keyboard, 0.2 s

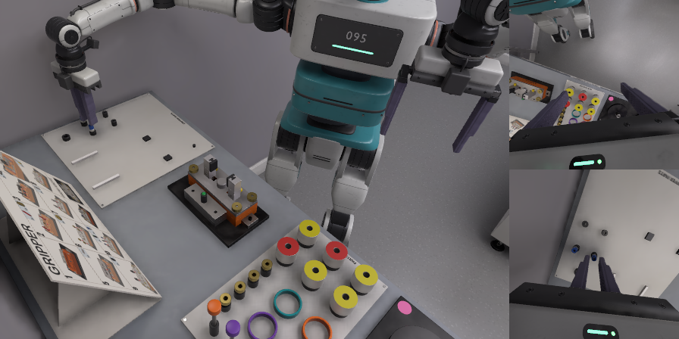R -431 697 872, 0 100 0, 86 0 -52, 22. L 358 439 557, 0 100 0, 96 0 -29, 128. Base. Camera 1613, 5 71 71, 100 -8 0

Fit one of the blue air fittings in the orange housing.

R> f17
